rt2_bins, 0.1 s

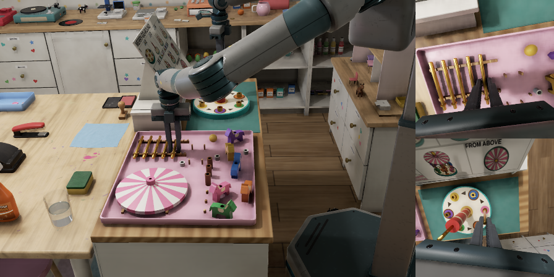R 699 -91 929, 0 0 -100, 24 -97 0, 9. L 613 374 782, 0 0 -100, -88 -48 0, 18. Base. Camera -224 1376 1570, 49 -71 -50, -84 -54 -5

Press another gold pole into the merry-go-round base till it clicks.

0 129 129 125 128 128 128 255 128 128 128 129 128 128 255 128 128 128
